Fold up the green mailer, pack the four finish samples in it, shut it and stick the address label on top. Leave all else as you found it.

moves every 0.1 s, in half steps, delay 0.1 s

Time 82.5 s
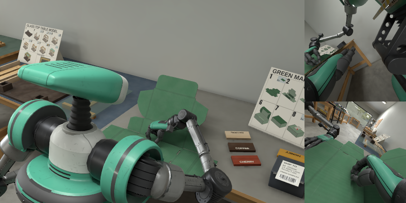C528 R500704523472596502419475554001t516540624i524556626m506556626r490540566l478539560e549681433 L451731488545585474423552536030t555396574i527357597m505346602r483355597l460377585e353698456

Rt496494502 L510430504496508510500
Rt496493502 L505428517500510512500
L507428530506510515500
Rt496493502 L511432540510510516500
Rt495492502 L516442549511508518500
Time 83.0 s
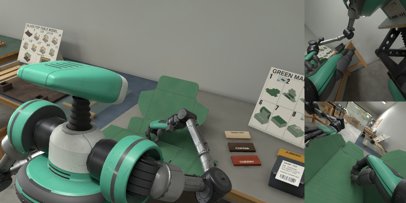C528 R500703523472596502419475554001t516540624i524556626m506556626r490540566l478539560e549681433 L453714491534589471421544542030t555396574i527357597m505346602r483355597l460377585e354699474

L521454556511506518500
Rt498490502 L527468559510502516500
L531484558506496513500
Rt499489502 L532498552502494511500
L529510543497492508500
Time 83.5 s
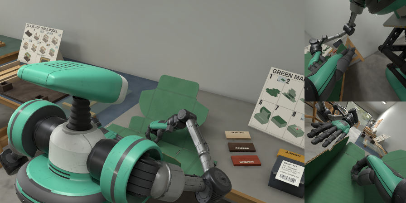C528 R500704524472596502419475554001t513540624i524556626m506556626r490540566l478539560e549681433 L459706504521595477416529547030t555396574i527357597m505346602r483355597l463377585e363699497

Rt500488502 L523516534493492507500
L518516525493494505500l496500500
L511512516493496503500l495501500
Rt500488503 L507508509496496501500l495500499
Rt500487503 Ll494501500
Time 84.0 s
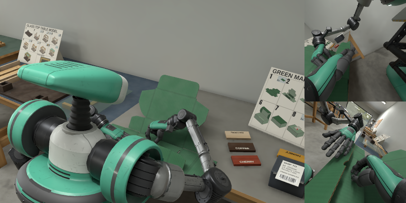C528 R500704524472596502419475554001t514540623i524556626m506556626r490540566l478539560e549681433 L463709510518595474414528542030t555396574i527357597m505346602r483355597l463376585e367700500

hold
Rt501487504 Ll493500499
Rt501486504
Ll493501498
Rt502485503 Ll493501498
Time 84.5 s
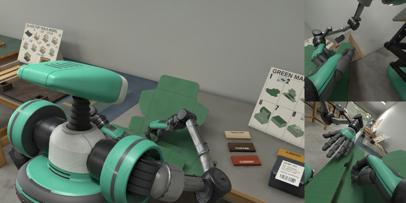C528 R500704524472596502419475554001t514539624i524556626m506556626r490540566l478539560e549681433 L463709510518595474414528543030t555396574i527357597m505346602r483355597l461376585e367700500

Ll493501498
Ll493501497
Ll493500496
Rt503484503 Ll493499495
Ll494500498
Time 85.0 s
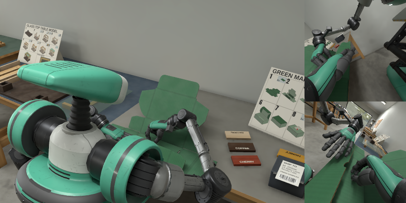C528 R500704524472596502419475554002t514539624i524556626m506556626r490540566l478539560e549681433 L464709510518595474414528543030t555396574i527357597m505346602r483355597l459376582e367700500

L496500497500498502500
L489492484502500500500l495502501
L477484470506504499500l496502502
Rt502483503 L465476458509506497500
Rt502483502 L456466460510506500500l498502503
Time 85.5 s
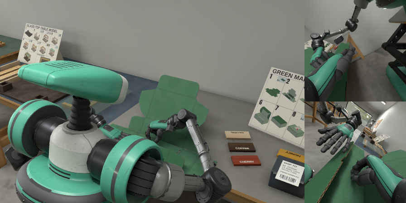C528 R500704524472596502419475554002t515539624i524556626m506556626r490540566l478539560e549681433 L459705505519596479416527546030t555396574i527357597m505346602r483355597l455377582e362698497

L453452478510506502500e471482489
L459436505511504506500l499501502e487478518
Rt503484503 L472422536514496511500l501501501e501470553
L492420558514486513500l506499501e514458584
L519428570511476516500e528448598
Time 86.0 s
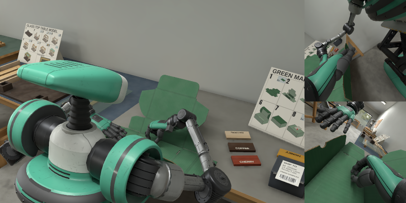C528 R500704524472596502419475554003t515538623i524556626m506556626r490540566l478539560e549681433 L451689509514599491414517547030t555396574i527357597m505346602r483355597l455378585e359691505

L540442578509470518500l505499500e542444598
Rt503485504 L553448580509466518500e558446591
L551460569508468515500
L540472549504476511500
L526484529503484505500
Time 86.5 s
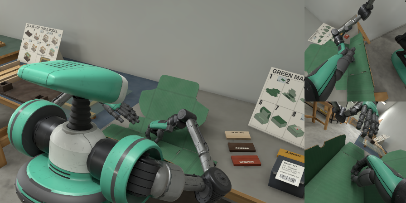C528 R500704524472596502419475554002t515539624i524556626m506556626r490540566l478539560e549681433 L461677527501600499403501524030t555396574i527357597m505346602r483355597l460377585e373679525

hold
L504498503
hold
Rt503485503
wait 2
L500502502
hold
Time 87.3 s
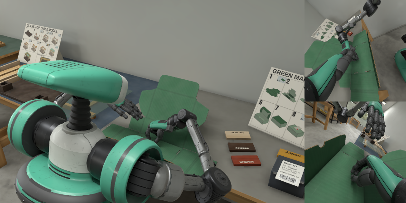C528 R500704524472596502419475554002t515539624i524556626m506556626r490540566l478539560e549681433 L462676528501600500402500521030t555396574i527357597m505346602r483355597l460377585e374679526

L502502500
hold
hold
hold
Lt509506503i499504505m500501500r500501501
Lt523529518i498514514m500511510r501521516l500506506
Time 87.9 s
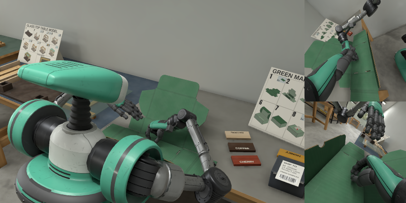C528 R500704524472596502419475554002t515539624i524556626m506556626r490540566l478539560e549681433 L462676528501600500402500521030t555396575i527357597m505346602r483355597l460377585e374679526

Lt517559537i498522520m501525518r503566521l504535519
Lt485584546i498529521m501537518r506596490l514572506
Lt446587533i499521513m501535511r506578454l517574473
Lt448560515i499516508r504538453l509546459
Lt464529501m501509501l506513471
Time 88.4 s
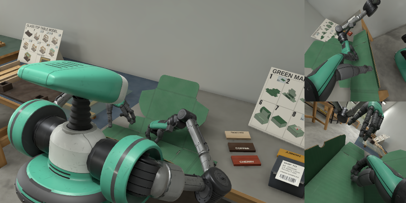C528 R500704524472596502419475554002t515539624i524556626m506556626r490540566l478539560e549681433 L462676528501600500402500521088t541492626i524389622m506389625r489458582l473458581e374679526

Lt486513497r501501493l504500489
Rt503486504 L500500502t492503499i500503501m500503500r500500495l502500495
L500500512494490499500t496497500m500502500
L500500524488478498500t498489502i500504501m500505500r500500497l501500497
L502502539480464499500t499498500i500505500r500500499l500500499
